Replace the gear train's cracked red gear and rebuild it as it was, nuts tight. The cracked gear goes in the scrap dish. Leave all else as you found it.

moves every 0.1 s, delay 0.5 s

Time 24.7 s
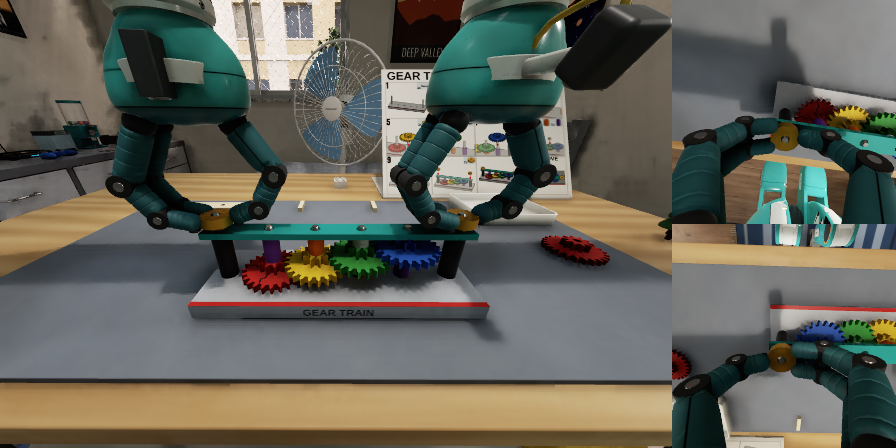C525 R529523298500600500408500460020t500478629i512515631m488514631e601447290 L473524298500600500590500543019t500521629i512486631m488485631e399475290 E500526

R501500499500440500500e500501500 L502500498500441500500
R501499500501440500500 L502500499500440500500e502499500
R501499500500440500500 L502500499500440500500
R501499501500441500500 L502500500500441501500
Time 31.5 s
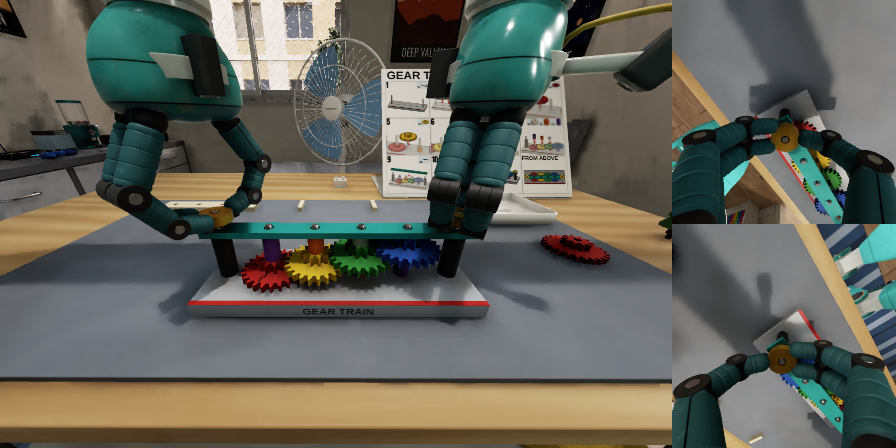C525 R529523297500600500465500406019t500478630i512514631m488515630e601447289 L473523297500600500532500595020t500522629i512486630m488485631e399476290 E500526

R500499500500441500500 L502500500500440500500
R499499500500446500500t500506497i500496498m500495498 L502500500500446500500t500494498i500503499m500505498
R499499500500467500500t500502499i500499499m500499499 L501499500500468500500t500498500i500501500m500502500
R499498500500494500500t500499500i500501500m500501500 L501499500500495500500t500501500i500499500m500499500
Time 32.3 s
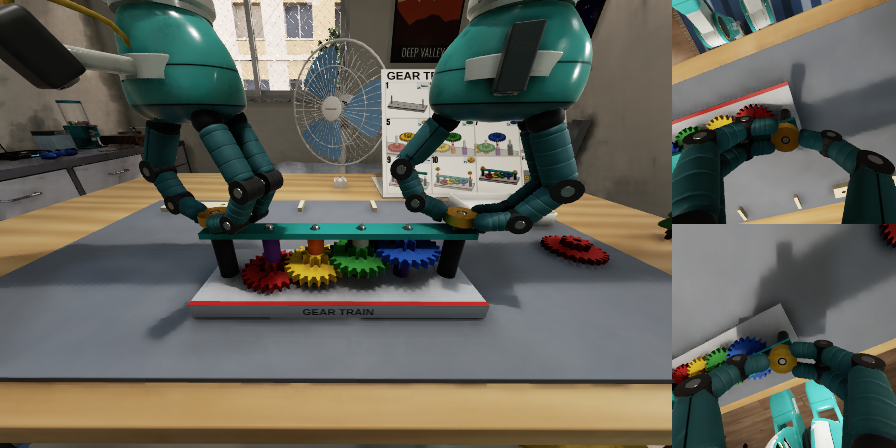C525 R529523297500600500595500468020t500478629i512514631m488515631e602449290 L473523297500600500404500529020t500523630i512486631m488485630e400479291 E500526

R500500499500560499500t500498500i500512499e500495500 L499500500500559500500t500504500
R500500501500560499500i500507500 L499500500500560500500t500500499m500495500
R499500501500559500500i500501500 L499500501500560499500t500498500
R499501500500559500500e500496500 L499500501500559500500
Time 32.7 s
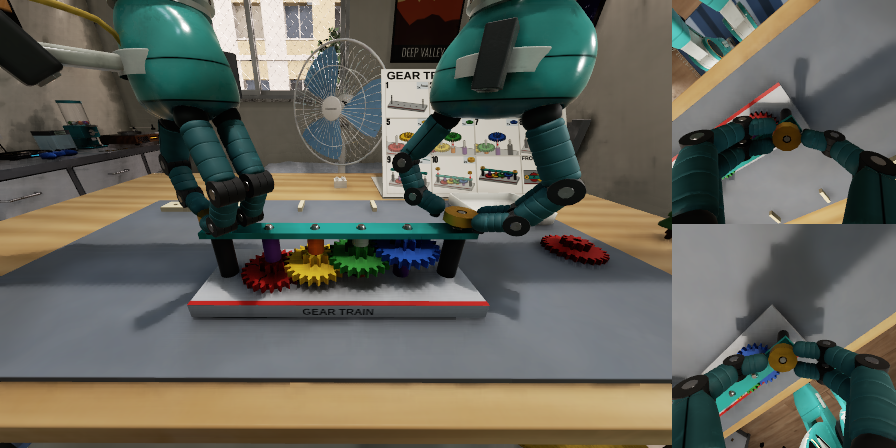C525 R529523297499600500561500421027t500474629i512518631m488519631e602448289 L473523297500600500436500577027t500526630i512483630m488481630e400477291 E500526

R500500500500560500500 L499499501500559500500
R500500500500560500500 L500500500500560500500
R500501500500560500500e500497500 L500501500500560500500
R499500501500559500500 L500500501500559500500
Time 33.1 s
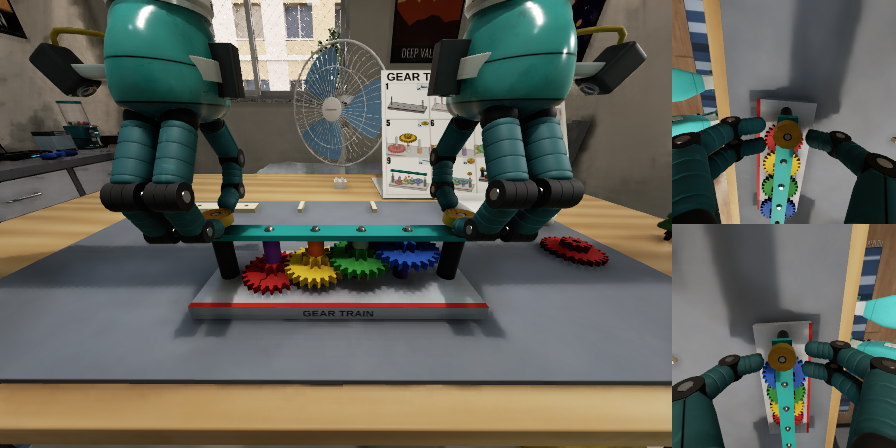C525 R529523297500600500478500402038t500472629i512528631m488526631e601448290 L473523297500600500519500598038t500529629i512474631m488474630e400477290 E500526

R500499501500559500500 L499499501500559500500
R500499501500559500500e501495499 L500499501500559500500
R500500500500560501500 L500500501500560500500
R500500500500560500500 L500501500500560500500
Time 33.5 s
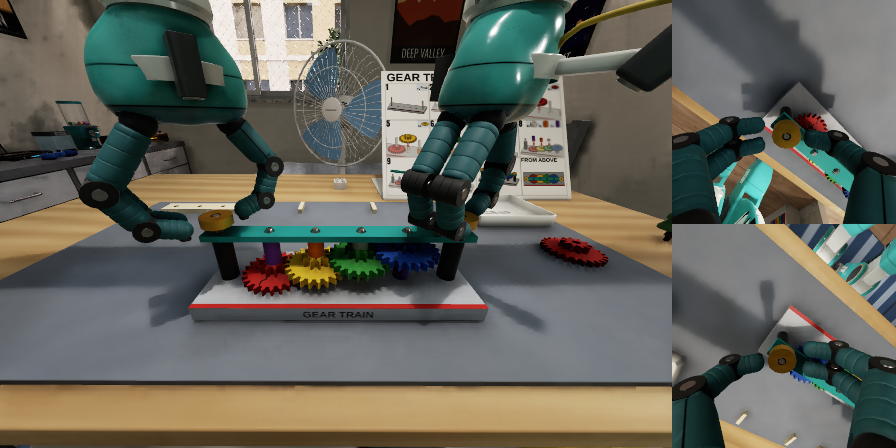C525 R529523297500600500410500456037t500472629i512527631m488526631e601446290 L473523297500600500588500547038t500528629i512473631m488474630e399476290 E500526

R500500501500559500500e499495499 L500500500500559500500e499496500
R500500501500559500500 L501500500499559500500
R501500500500559500500 L501500500499559500500
R501501500500560500500e500495499 L501500500500560500500
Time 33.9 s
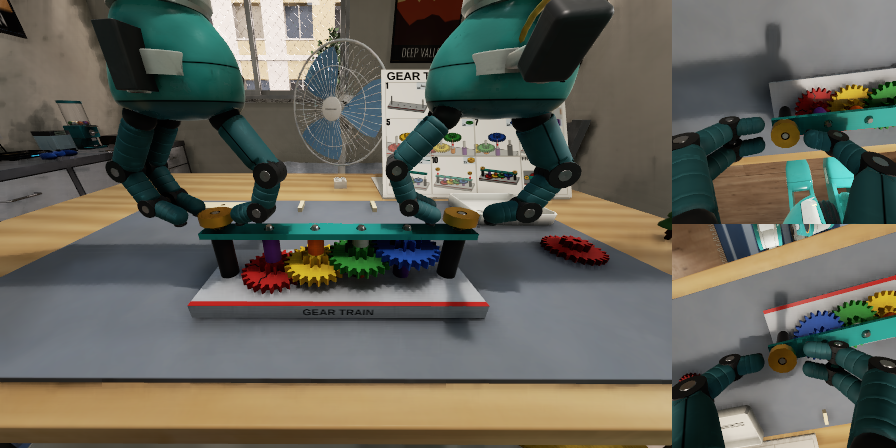C525 R529523298500600500409500542037t500472629i512527631m488526631e600444290 L473523298500600500592500462038t500528629i512473631m488474630e399475291 E500526

R501501500500560500500 L501500500500560499500
R500500500500559500500 L500501500500559499500
R500499500500559500500 L500501500500559500500
R500500500500560500500t500506500i500495500m500495500e499495499 L501500499500560500500t500494500i500505500m500505500e501496500
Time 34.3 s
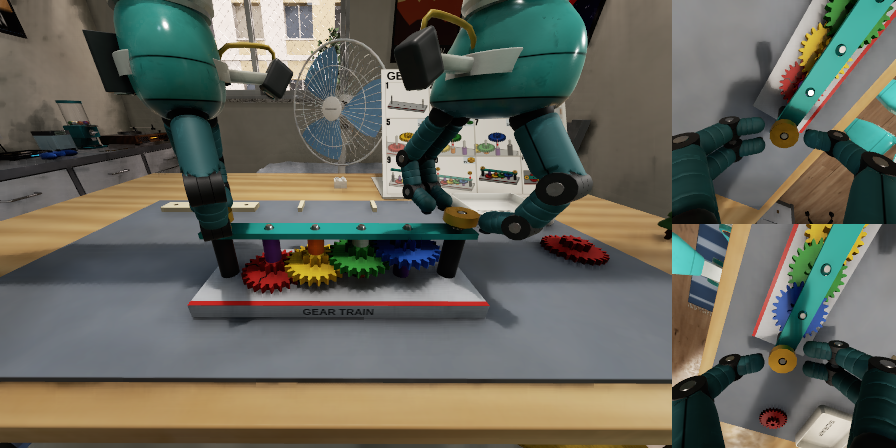C525 R529523298500600500474500597037t500472629i512527631m488526631e600443289 L473523298499600500529500404038t500528629i512473631m488474630e400474291 E500526

R500501499500560500500 L501500499500560500500
R500501499500554500500i500495500m500495500 L500501500500554500500i500505500m500505500
R500501500500532500500t500503500i500495500m500495500 L500502500500532500500t500497500i500505500m500505500
R500500501500511500500i500495500m500495500 L500501501500511500500t500503500i500505500m500505500
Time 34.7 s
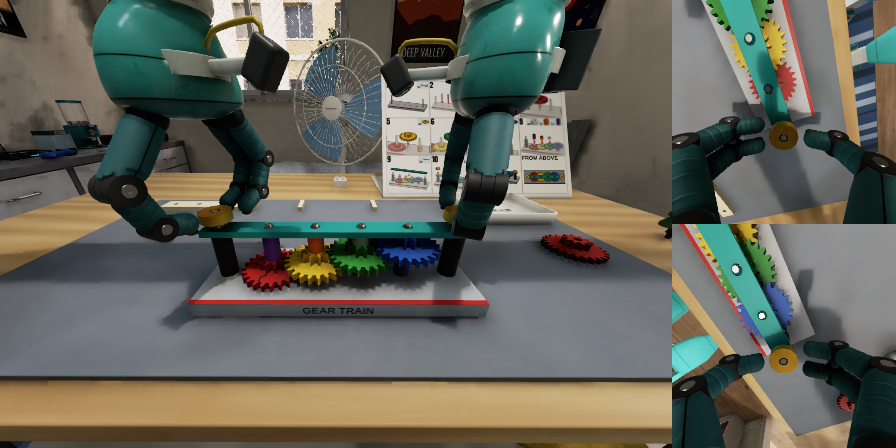C525 R529522298500600500567500574037t500472629i512527631m488526631e600441289 L473523298500600500435500424037t500528629i512473631m488474630e399474291 E500526

Rt500502500i500495500m500495500 Li500505500m500505500
Rt500498500i500495500m500495500 L500500500i500505500m500505500
Ri500495500m500500499 Li500505500m500505500
Ri500495500 Li500505500m500499500
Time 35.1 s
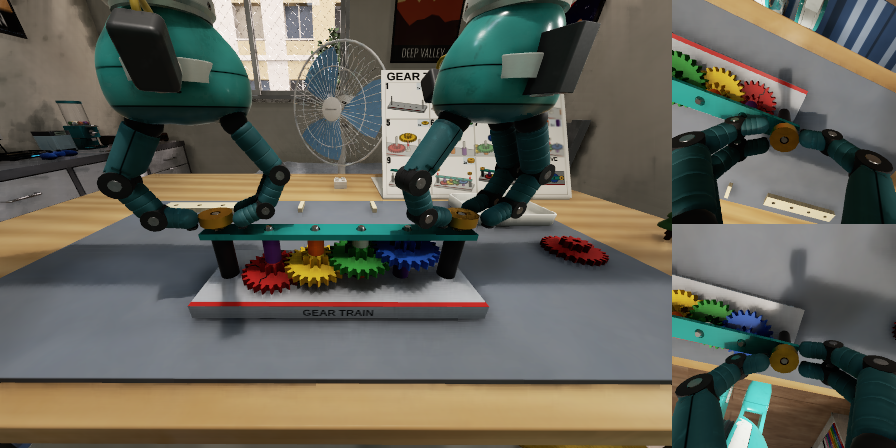C525 R529523298500600500598500522026t500478629i512521631m488521631e599441289 L473524297500600500403500475027t500523629i512479631m488479630e399474291 E500526

Rt500503499i500499499m500497498 Lt500497500i500501500m500501500
Rt500507498i500498498m500495498 Lt500494499i500501499m500502499
Rt500508497i500497497m500494498 Lt500492498i500503498m500505498
Ri500496497m500494498 Lt500492497i500506497m500506497
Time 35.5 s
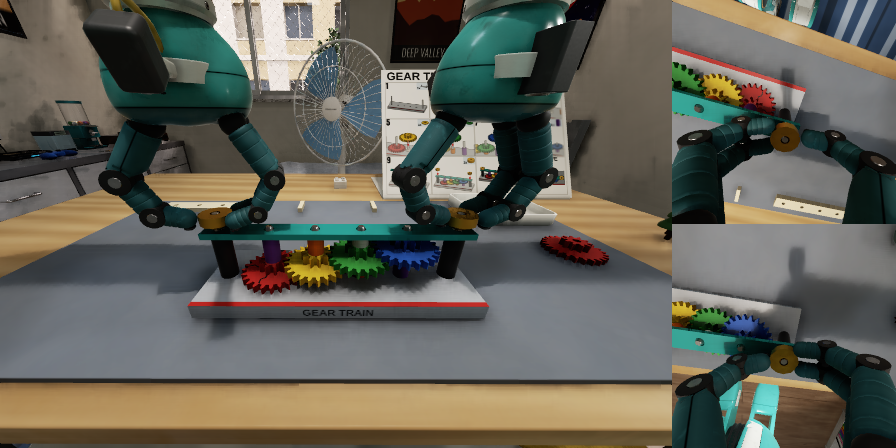C525 R529523298500600500598500521023t500477630i512516631m488517631e599441289 L473524297500600500403500476025t500526629i512484631m488484631e399474291 E500526

R500500500500485500500t500505498i500495498e499499501 L500500500500485500500t500495498i500504498m500505498
R500500500500461500500 L500500501500461500500t500494498i500505498m500506498
R499500500500445500500e501501501 L500500501500445500500
R500500500500441500500m500494498 L499500500500441500500i500506497m500507497
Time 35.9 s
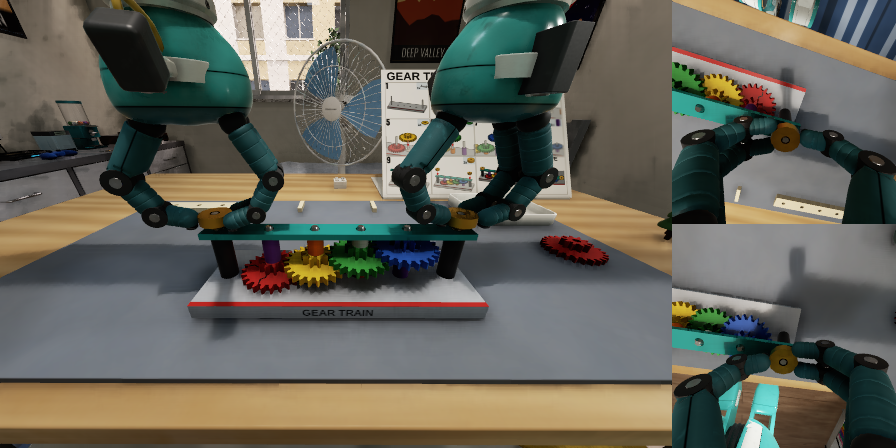C525 R529523298500600500598500521020t500479629i512516630m488517630e599441289 L473524297500600500403500476021t500522629i512485631m488484631e399474291 E500526

R500500500500441500500t500506497m500493497 L499500500500441500500t500493497
R500501500500441500500t500507496i500494497e500503501 L499500499500440500500i500507497m500508497
R500501500500440500500m500493497 L499500499500440500500t500492497e499499500
R500500499500440500500t500508497 L498500499500441500500
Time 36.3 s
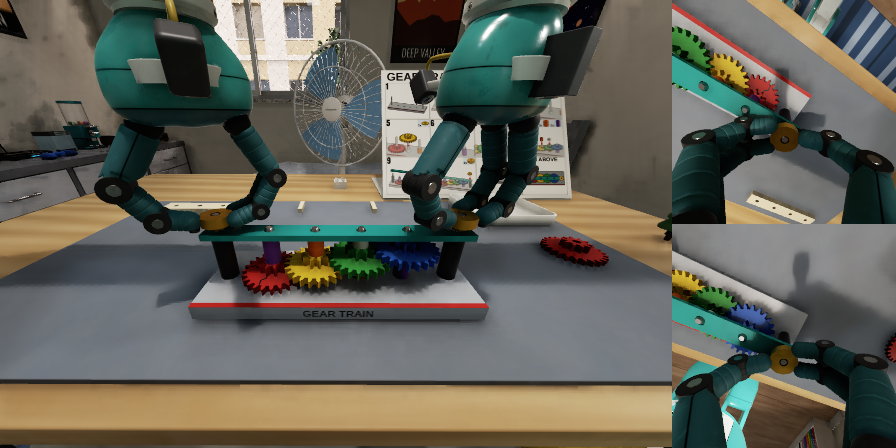C525 R529523298500600500577500564020t500479629i512515630m488517630e599441289 L474524298500600500426500433019t500522629i512486631m488485631e400474291 E500526

R500500499500440500500i500495498 L498500499500441500500m500508496
R499500500500441500500e500503501 L498500499500440500500
R499500500500441500500 L498500498500440500500
R499500500500440500500 L499500498500440500500
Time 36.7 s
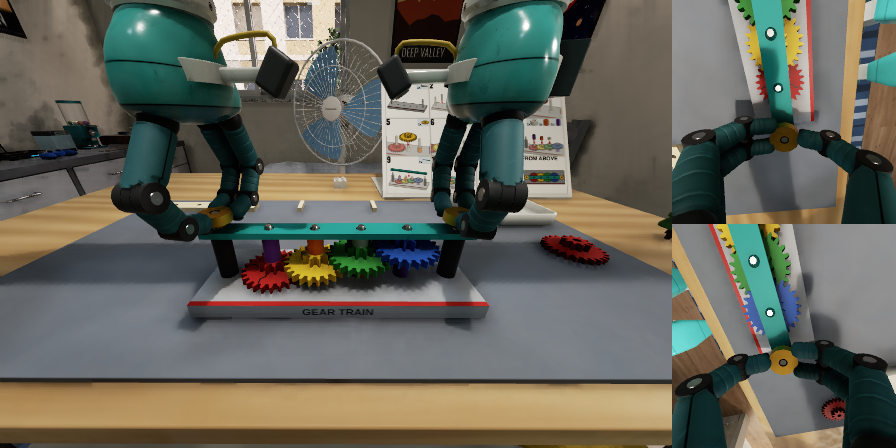C525 R529523298500600500499500600019t500479629i512514630m488516630e600442289 L473523298500600500505500400019t500521629i512486631m488485631e400475291 E500526

R499500500500440500500e500503501 L499500498500441500500
R499500500500440500500 L499501497500441500500e500500500
R499500499500441500500 L500501497500441500500
R499500499500441501500 L501501497500441500500
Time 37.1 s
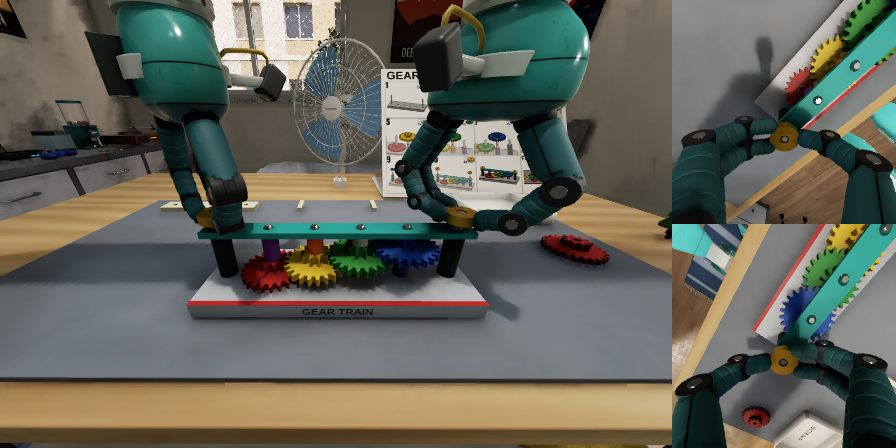C525 R529523298500600500422500563019t500479629i512514630m488516630e600444290 L473523298500600500580500441019t500521630i512486631m488485631e399475291 E500526

R500500499500440500500e501503500 L501501497499441500500
R500500499500440500500 L501501497500441500500
R499499499500440500500 L501501497500440500500
R500499499500441500500e501502500 L502501497500440500500
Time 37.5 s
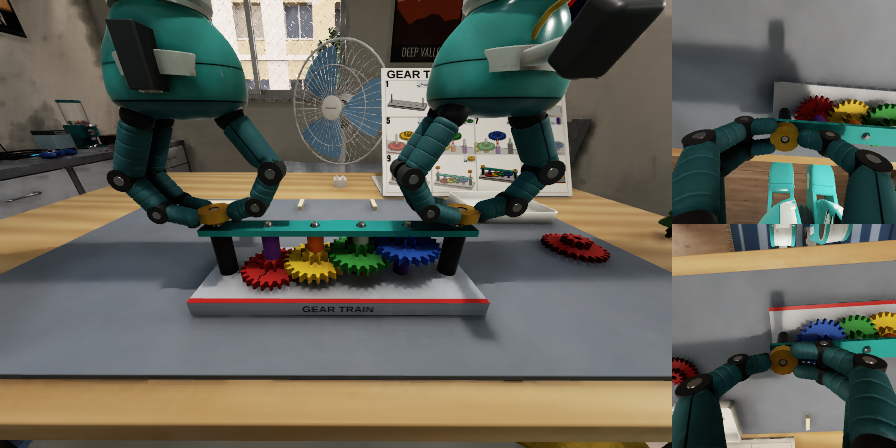C525 R529523297500600500402500479019t500479629i512514630m488516630e600445290 L473523298500600500597500525019t500521630i512486631m488485630e399475291 E500526

R500500499500441500500 L502501497500441500500
R500500499500440500500 L502500498500441500500
R500500499500440500500e500501500 L502500498500441500500e501500501
R500500499500441500500 L502500499500441500500e500488502
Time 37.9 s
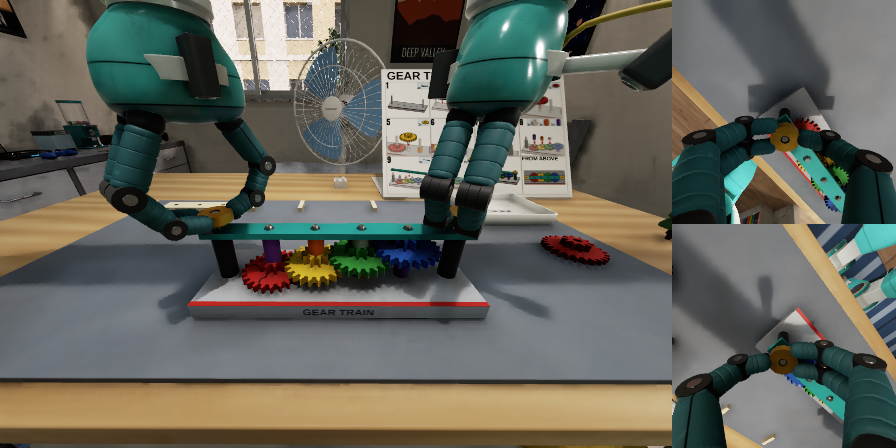C525 R529523297500600500455500411019t500479629i512514630m488516630e602447289 L473523297500600500542500591018t500521630i512486631m488485630e399477290 E500526

R500500499500441500500 L502500499500441500500
R501500499500441500500i500496498 L501500500500441500500t500492496i500505498m500506498e499495500
R501499499500455500500t500504498i500498499m500497498 L501500500500456499500t500496498i500503499m500503499
R500499499500479499500t500499500i500501500m500500501 L501499499500480500500t500501500i500500501m500501500
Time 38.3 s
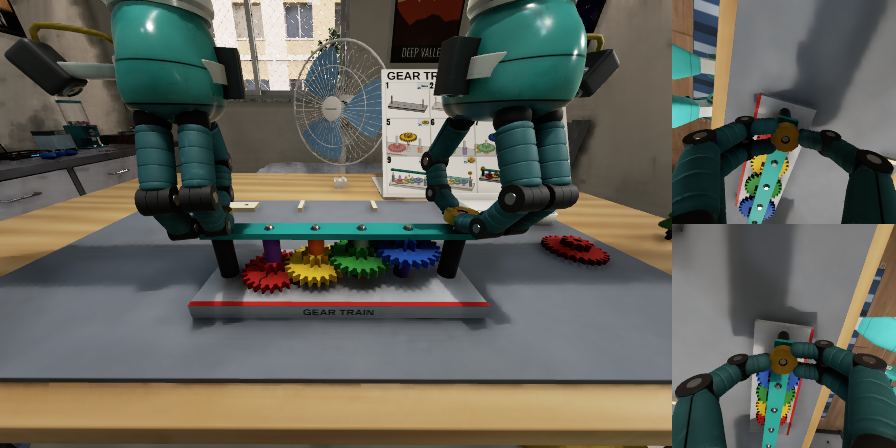C525 R529523297500600500540500408019t500479629i512514630m488516630e602448289 L473523297500600500457500590019t500521630i512486631m488486630e400478290 E500526

R500498499500510500500t500498500i500502500m500502500 L500499499500510500500t500502500i500499500m500499500
R500498498500539500500t500497500i500503500m500503500e500494499 L500499500500539500500t500503500i500497500m500497500
R499498499500555500500t500497500i500504500m500504500 L499499499500555500500t500503499i500496499m500496499
R499499500500559500500t500493501i500511500m500508500 L499499499500559500500t500508500i500489499m500489499
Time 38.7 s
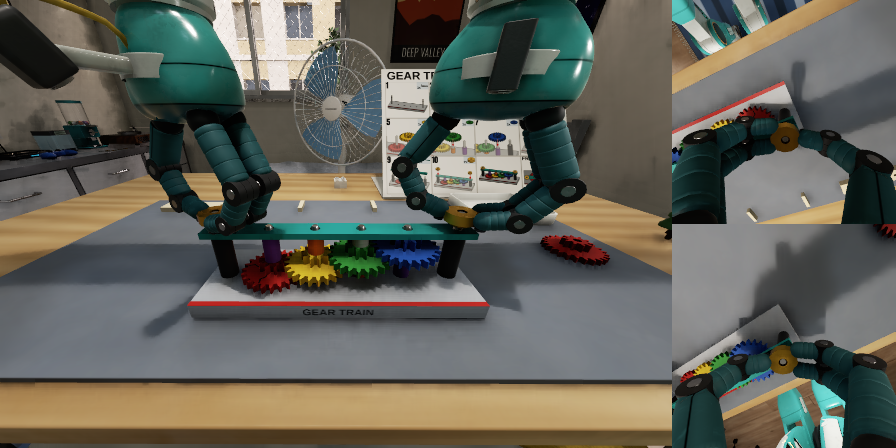C525 R529523298499600500594501465019t500479629i512514630m488516630e602449289 L473524297500600500405500532019t500522630i512486631m488485631e400475291 E500526

R500501500500560500500t500495500m500507500e500498500 L500500500500559500500t500506501
R500501500500560500500t500498500i500507500 L500501501500559500500t500503500i500492500m500493500
R499501500500560500500m500503500 L499501500499560500500t500498499
R499500500500559500500e499496500 L499500500499560500500t500497499
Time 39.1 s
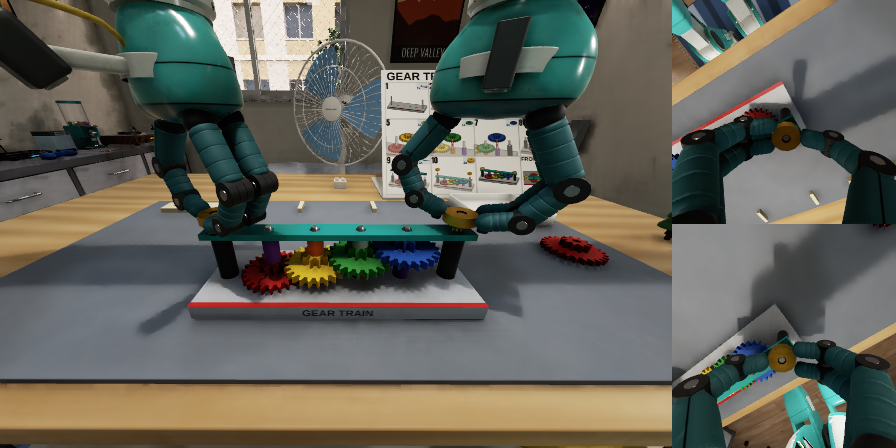C525 R529522297500600500570500429025t500476630i512518631m488519631e602448289 L473523297500600500428500569025t500525630i512484631m488483631e400475291 E500526

R499501501499559500500 L500500500500559500500t500498500
R499500501500560500500e499494500 L499500501500559499500
R499501500500560500500 L499500501500559500500e498496500
R500500500500559500500 L499499501500559500500
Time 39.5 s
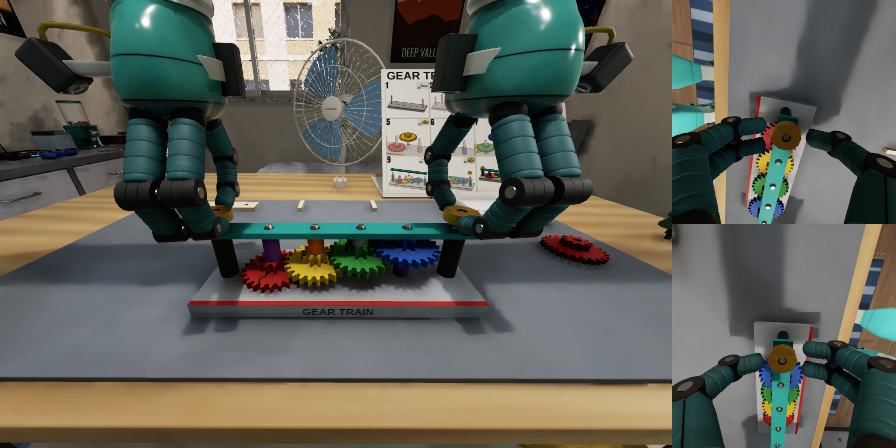C525 R529522297500600500488500401037t500472630i512527631m488526631e602447290 L473523297500600500508500600039t500530629i512474630m488474630e399474291 E500526

R500500500500559500500 L500499501500560500500
R500501500500559500500e499497500 L500501500500560500500
R500500501500560500500 L501500501500559500500
R500499501500560501500 L500500501500559500500
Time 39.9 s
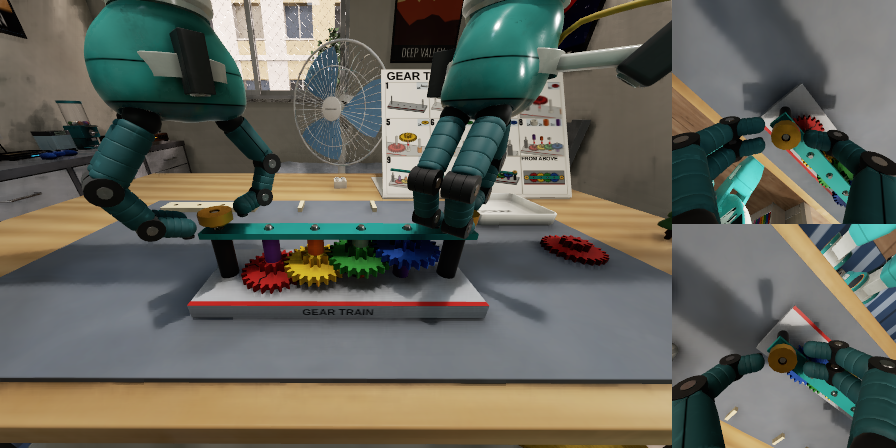C525 R529522298500600500416500446037t500472630i512527631m488526631e600445290 L473523297500600500582500557037t500528629i512474631m488474630e399473291 E500526

R500500501500559500500e501496499 L500500501500560500500
R500501500500559500500 L501501501500560500500
R500500500500559500500e499495499 L501501500499559500500
R501501500500559500500 L501500499499559500500
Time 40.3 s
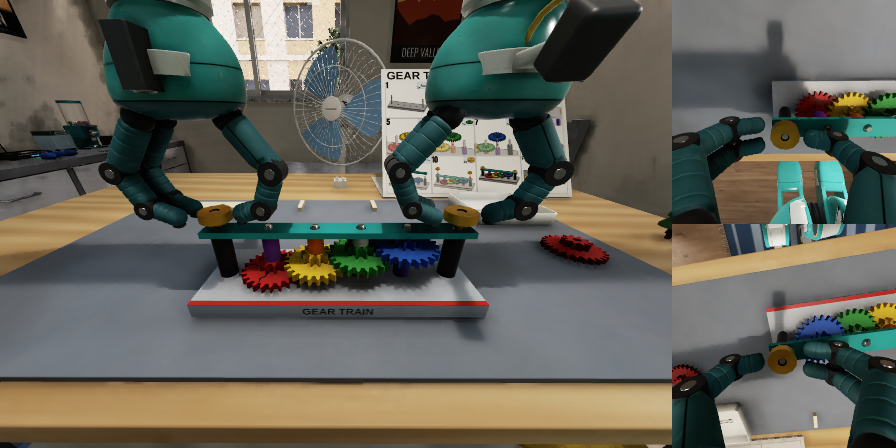C525 R529523298500600500405500531037t500472630i512527631m488527631e600444290 L473523298500600500596500472037t500528629i512474631m488474630e399473291 E500526

R501500500500560500500 L501499500500559499500
R500501499500560500500e499495499 L500500500500560499500
R500500500500559500500 L500500500500560500500e500496501
R500499500500559500500t500502500i500499500m500499500 L500499499500559500500t500499500i500501500
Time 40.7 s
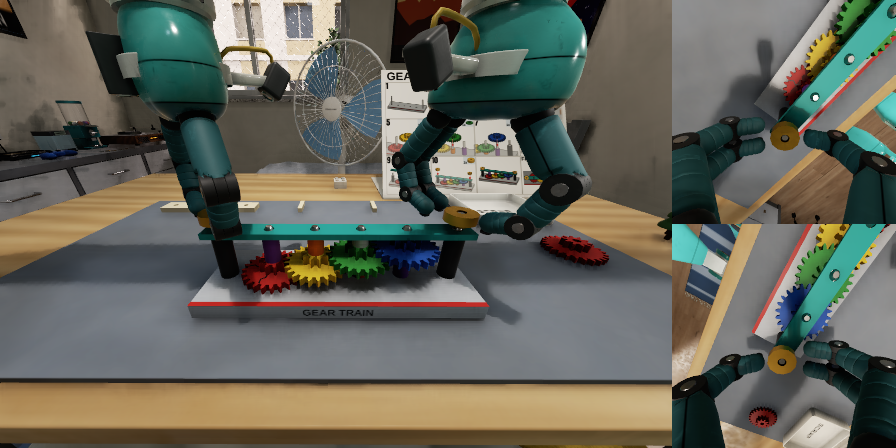C525 R529523298500600500464500593037t500472630i512527631m488527631e600443289 L473523298499600500539500408037t500528629i512474631m488474630e400473291 E500526

R501499500500560500500t500506500i500495500m500495500 L500500499500559500500t500495500i500505500m500505500
R501501499500559500500e499495499 L500502499500559500500
R500501499500544500500i500495500m500495500 L500503500500544500500t500496500i500505500
R500501499500520500500t500502500i500495500m500495500 L500501500500520500500t500497500i500505500m500505500
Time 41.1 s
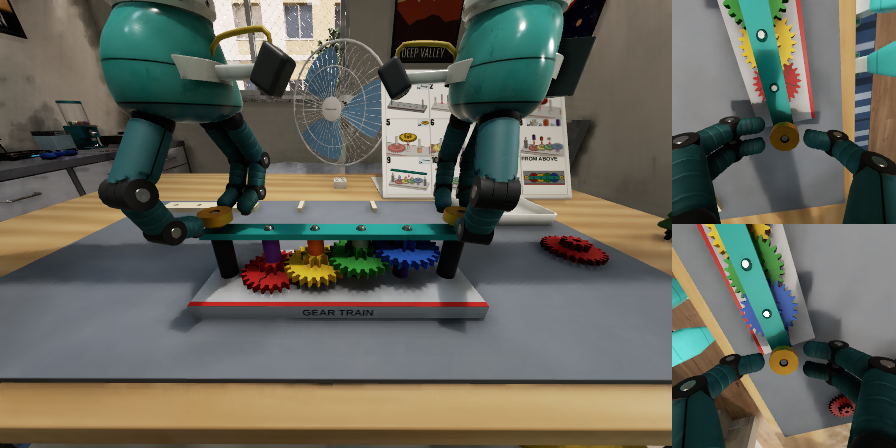C525 R529523298500600500549500587037t500472630i512527631m488527631e599441289 L473523298500600500453500412037t500528629i512474631m488474630e399472291 E500526

R500501500500505500500t500502500i500495500m500495500 Li500505500m500505500
Rt500502500i500495500m500495500 L500500500500501500500t500498500i500505500
Rt500498500i500495500m500495500 Lt500502500i500505500m500505500
Ri500499500m500495500 L500500500i500505500m500500501
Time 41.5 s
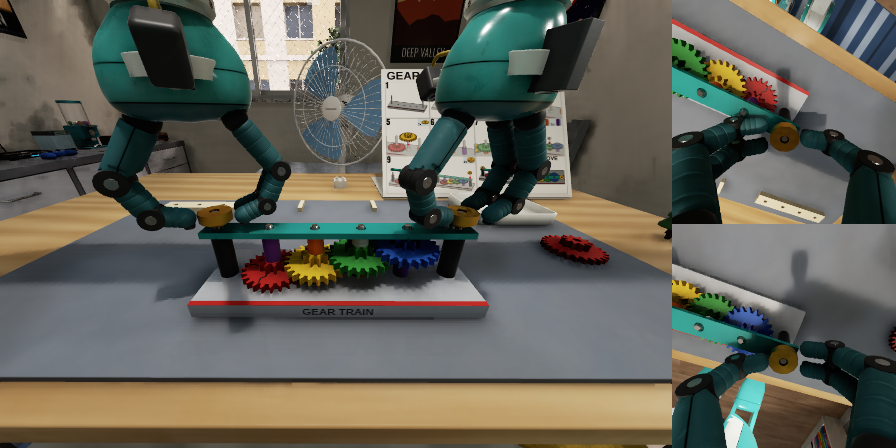C525 R529523298500600500597500525027t500477630i512522631m488522631e599439289 L473523298500600500404500471028t500524630i512478630m488478630e399472291 E500526

Rt500501499i500499499m500499499 Li500505500m500499500
R500500500500484500500t500505498i500497498m500497498 L500500500500484500500t500497499i500501499m500501499
R500500500500461500500t500508496i500495497m500496497 L499501499500460500500t500494498i500502498m500503498
R500500500500446500500t500506497i500496498e501504501 L499501500500446500500t500493498i500502498m500505499
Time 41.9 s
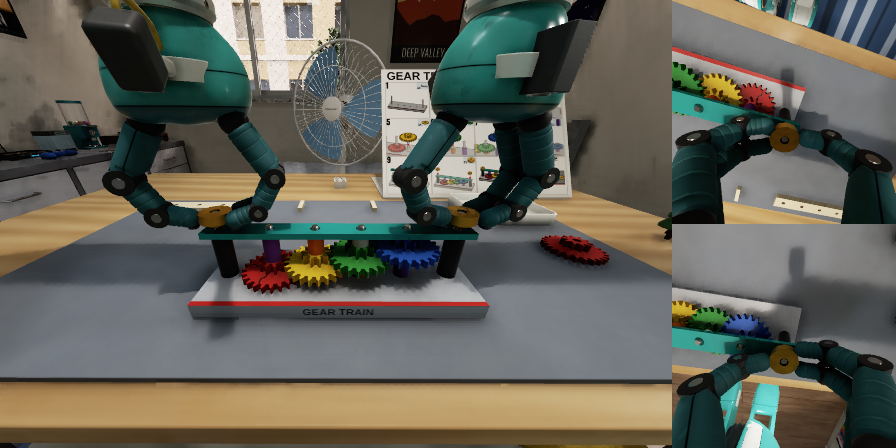C525 R529523298500600500598500521022t500478630i512518631m488517631e599439289 L473524298500600500403500476022t500522630i512484631m488482630e399472291 E500526

R499500500500441500500t500506498i500495498m500495498 L499500500500442500500i500503498m500505498
R499499501500440500500t500506498i500494498e501502501 L499500500500440500500t500495498i500505498m500506498
R499499501500441500500t500507497m500494498 L499500500500440500500t500495497
R499500501500441500500i500494498e501502500 L499500500500441500500t500494497i500506497m500507497e499498500
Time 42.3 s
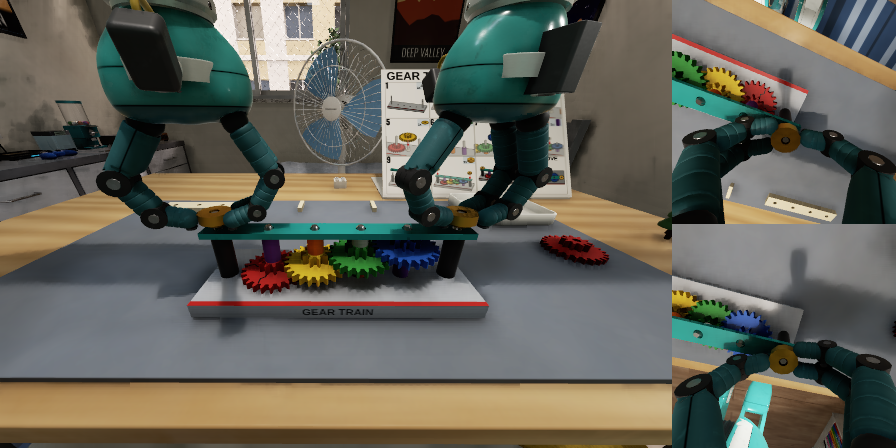C525 R529523298500600500583500555019t500479629i512516630m488515630e599440289 L473524297500600500419500442020t500521629i512486630m488482630e399472291 E500526

R499500501500440500500m500494497 L498500499500441500500
R499500501500441500500 L498500499500440500500
R499500501500441500500e500503501 L498500499500440500500
R498500501500440500500 L498500498500441500500
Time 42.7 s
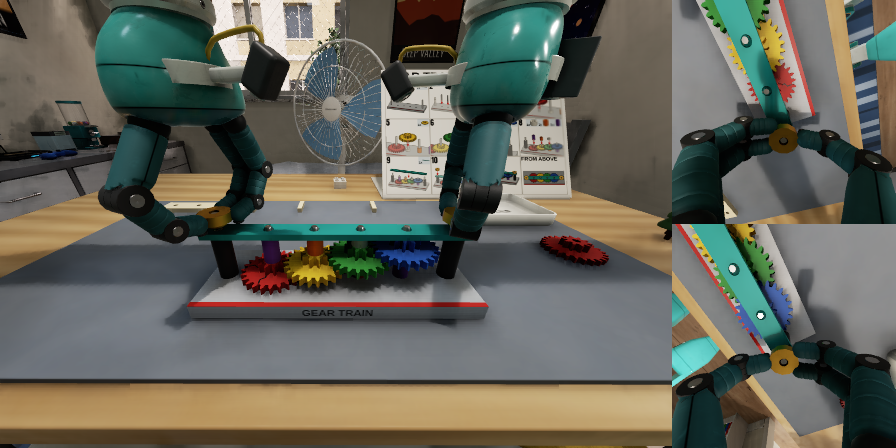C525 R529523298500600500521500598019t500480629i512516630m488515630e600442289 L473524298500600500483500402019t500520629i512485630m488483630e399473291 E500526

R498500501500440500500 L499499497500441500500
R498500500500441500500e500502501 L499500497500441500500
R499500500500441500500 L500500497500441500500
R499500500500440500500 L500500497500441500500e500499500
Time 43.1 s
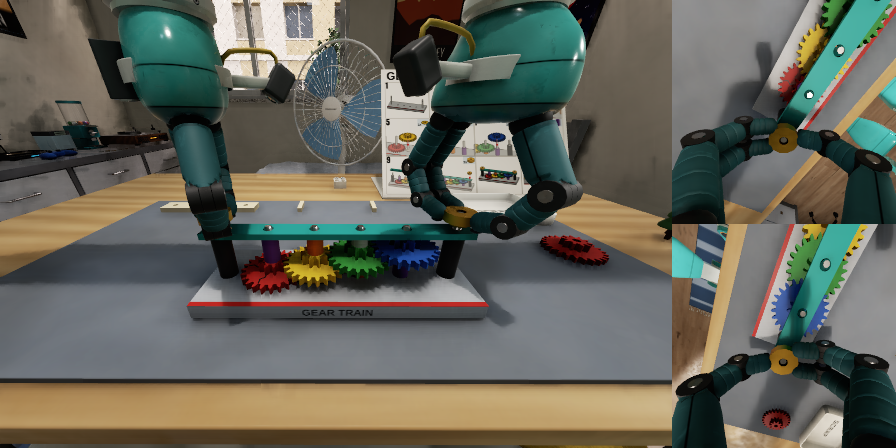C525 R529523298500600500438500578018t500480629i512515630m488514630e600443289 L473524298500600500565500424019t500520629i512486630m488483630e399473291 E500526

R499500500500440500500 L500500497500441500500
R499500500500441501500e500501500 L501500497500441500500
R499500500500441500500 L501500497500441500500
R499500499501441500500 L501500498500440500500
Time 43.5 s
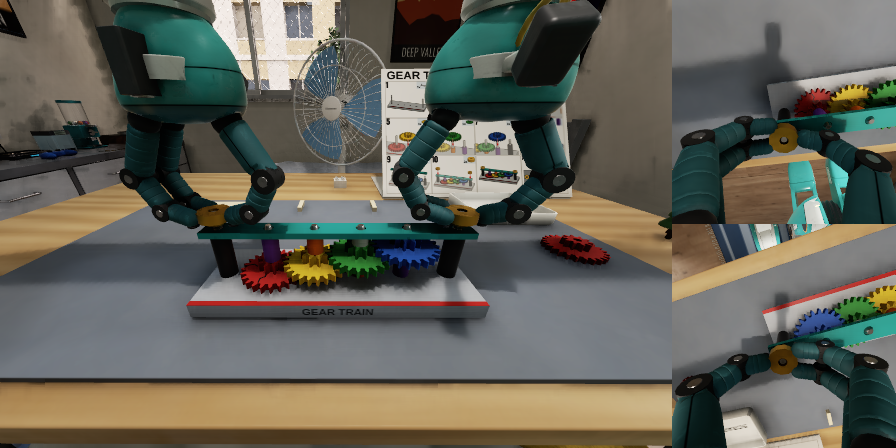C525 R529523298500600500400500502018t500479629i512515630m488514630e600445290 L473524298500600500600500502019t500520629i512486630m488484630e399474291 E500526

R500500499500440500500 L502500498500441500500
R500500500500440500500e500500500 L502500499500441500500
R500500500500441500500 L502500499501441500500
R500499500500441500500 L501499499501441500500e500499500
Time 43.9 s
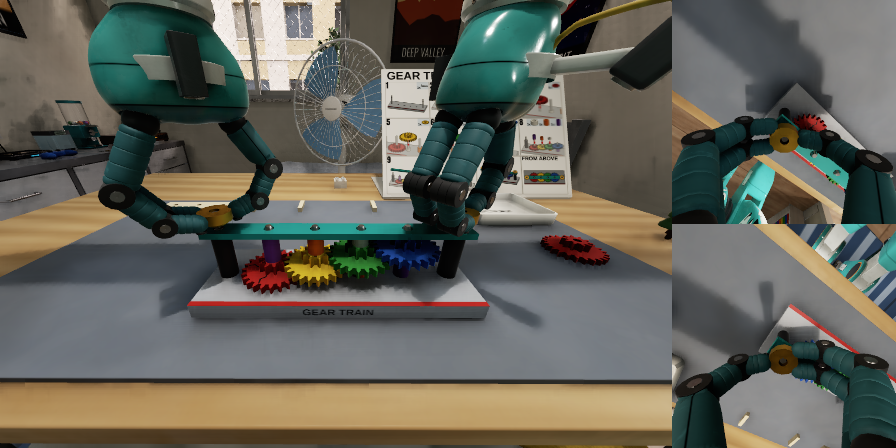C525 R529523298500600500436500423018t500479629i512515630m488514630e601446290 L473524298499600500562500579019t500521629i512486630m488484630e399474291 E500526

R500500500500441500500 L501499500500441500500
R500497500500456500500 L501496500500456500500i500504499
R501493499500479500500 L500491500500479500500
R501489499 L500488500
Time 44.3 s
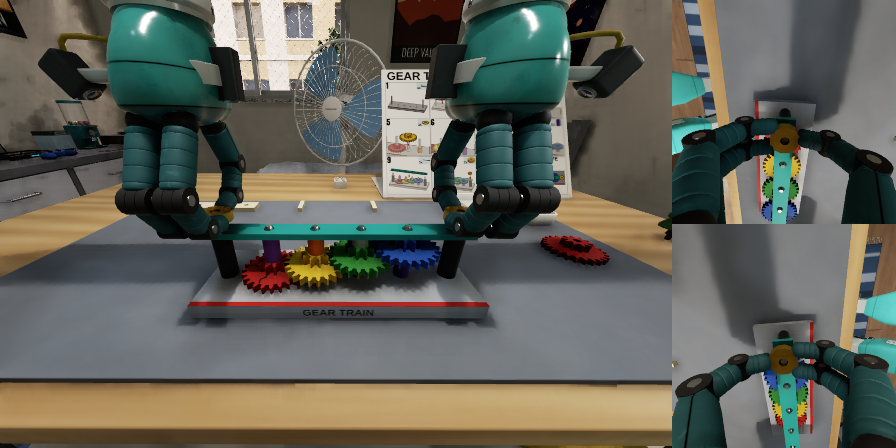C525 R529523298500600500518500402018t500480629i512516630m488514630e601447290 L473524297499600500478500598019t500521629i512486630m488484630e400476291 E500526

R501488500t500505497i500496498m500497499 L500488500t500494497i500503498m500504498
R500490501 L500491500t500496498i500502499m500503499
hold
R500499500 Li500503499m500504498
